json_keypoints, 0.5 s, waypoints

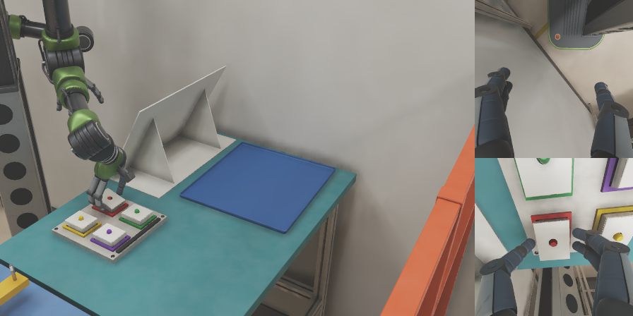R 128 -365 909, -11 13 -98, -78 -62 0, 58, tips 0 -38 145, 12 37 146, -12 37 146. L 99 219 945, 12 -1 -99, -99 9 -12, 126, tips 0 75 145, 12 -74 147, -12 -74 147. Base. Camera 74 -1545 1695, 29 81 -50, 94 -33 1
{"right": {"points": [140.9, -381.0, 1026.9, 157.9, -340.7, 908.6, 97.1, -389.1, 908.8], "thumb": [0.0, -38.2, 145.0], "index": [11.5, 36.6, 146.1], "middle": [-11.5, 36.7, 146.2]}, "left": {"points": [84.4, 220.6, 1064.3, 26.9, 225.6, 936.2, 171.3, 212.9, 954.2], "thumb": [0.0, 75.2, 145.4], "index": [11.5, -74.1, 146.5], "middle": [-11.5, -74.1, 146.5]}, "base": [0.0, 0.0, 0.000]}

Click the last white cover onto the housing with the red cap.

{"right": {"points": [141.5, -381.3, 1025.9, 154.8, -343.5, 907.7, 101.3, -386.3, 907.9], "thumb": [0.0, -33.9, 145.7], "index": [11.5, 32.2, 146.9], "middle": [-11.5, 31.7, 147.2]}, "left": {"points": [84.4, 221.0, 1064.1, 26.9, 226.0, 936.0, 171.4, 213.3, 954.0]}, "base": [0.0, -0.1, 0.000]}
